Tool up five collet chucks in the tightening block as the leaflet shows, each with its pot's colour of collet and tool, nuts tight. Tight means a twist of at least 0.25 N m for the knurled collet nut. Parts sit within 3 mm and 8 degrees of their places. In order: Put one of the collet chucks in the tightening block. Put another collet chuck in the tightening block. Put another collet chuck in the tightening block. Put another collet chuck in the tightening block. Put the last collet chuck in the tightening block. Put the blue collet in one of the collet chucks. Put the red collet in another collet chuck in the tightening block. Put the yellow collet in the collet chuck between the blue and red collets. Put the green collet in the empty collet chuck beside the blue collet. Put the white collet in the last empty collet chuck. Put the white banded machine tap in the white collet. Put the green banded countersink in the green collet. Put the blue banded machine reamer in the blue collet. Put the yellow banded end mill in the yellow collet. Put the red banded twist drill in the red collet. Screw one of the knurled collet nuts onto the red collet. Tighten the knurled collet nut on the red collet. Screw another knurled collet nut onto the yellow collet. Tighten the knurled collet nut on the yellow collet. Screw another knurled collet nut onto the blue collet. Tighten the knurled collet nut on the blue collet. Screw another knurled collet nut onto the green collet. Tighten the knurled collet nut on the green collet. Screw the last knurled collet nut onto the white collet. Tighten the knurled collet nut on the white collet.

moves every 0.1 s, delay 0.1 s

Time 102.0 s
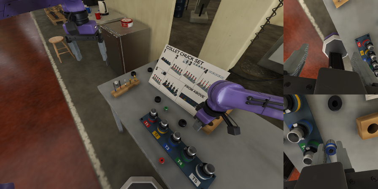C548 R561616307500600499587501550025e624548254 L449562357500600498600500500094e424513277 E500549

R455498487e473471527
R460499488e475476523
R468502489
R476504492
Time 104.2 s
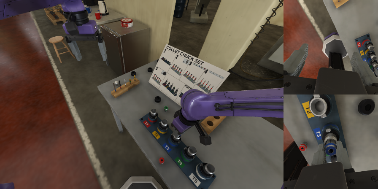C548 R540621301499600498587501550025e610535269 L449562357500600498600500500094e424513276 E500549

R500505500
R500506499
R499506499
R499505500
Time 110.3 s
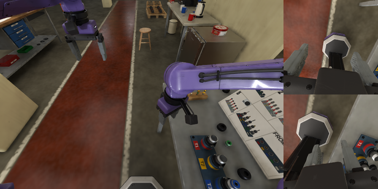C548 R525601309500600499587500550045e596523273 L449562357500600498600500500094e424513278 E500549

B553500498
B560500499
B566500499
B570500499
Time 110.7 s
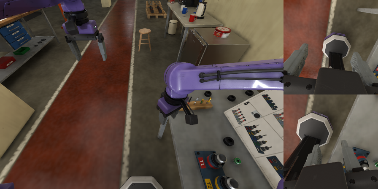C548 R525601309500600499587500550045e596523276 L449562357500600498600500500094e425513280 E500549

B573500499
B575500499
B575500499
B574500499
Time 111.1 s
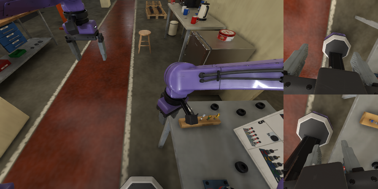C548 R525601308500600499587501550045e596523276 L449562357500600498600500500094e425513280 E500549

B571500499
B567500499
B562500499
B556500499
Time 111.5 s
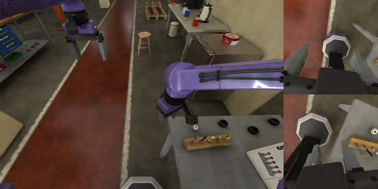C548 R525601308500600499587501550045e596523275 L449562357500600498600500500094e425513279 E500549

B549500499
B541500500
B533500500
B523500500
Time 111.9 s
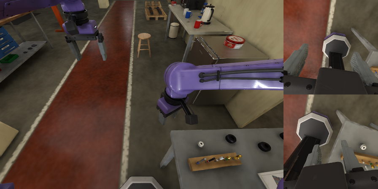C548 R525601308500600498587501550045e596523271 L449562357500600498600500500094e424513276 E500549

B513500500
B504500499
B500500496
B499500492
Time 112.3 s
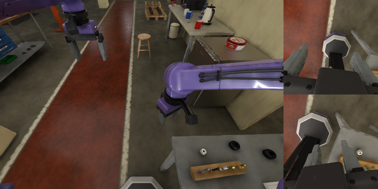C548 R525601308500600498587501550045e596523271 L449562357500600498600500500094e424513276 E500549

B500500487
B500500481
B500500475
R501500500 L502500501 B500500470
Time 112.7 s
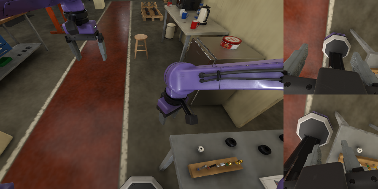C548 R525601308500600499587501550045e596523272 L449562357500600498600500500094e425513276 E500549

L502499499 B500500466
B500500461
B500500456
B500500452
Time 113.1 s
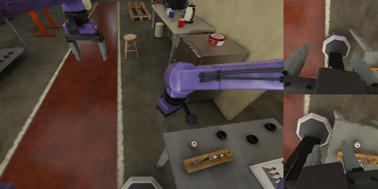C548 R525601308500600499587501550045e596523272 L449562357500600498600500500094e425513277 E500549

B500500448
B500500443
B500500439
R501500499 L501500500 B500500435
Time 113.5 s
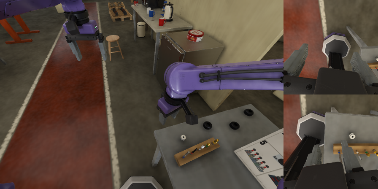C548 R525601308500600499587501550045e596523272 L449562357500600498600500500094e425513276 E500549

L501500500 B500500432
B500500428
B500500425
B500500422
